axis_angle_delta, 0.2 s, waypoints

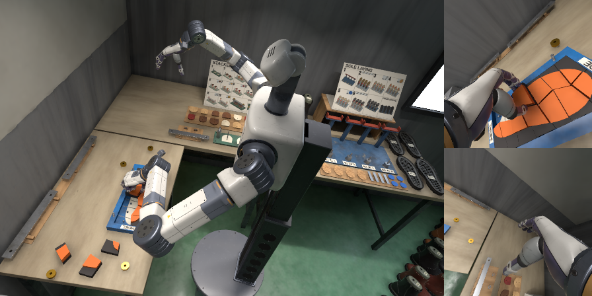R 538 -317 432, 0 0 -100, 100 0 0, 96, tips 15 -12 123, 21 106 124, 4 106 125, -13 107 122, -28 104 102. L 518 109 68, 2 2 -100, -99 -10 -2, 41, tips 15 -18 124, 24 -75 125, 6 -72 125, -10 -42 56, -22 -41 51. Camera 127 777 1066, 6 -73 -68, -96 -24 16

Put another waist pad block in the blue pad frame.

right position: 0.0 0.0 0.0
left position: 0.0 0.0 -0.2; rotation: -0.80 -0.59 -0.10 0.1; gripper: 2.6; thumb: 0.1 -1.8 -0.4; index: -0.1 1.0 -0.2; middle: 0.0 0.8 -0.2; ring: 0.0 0.0 0.0; little: 0.0 0.0 0.0
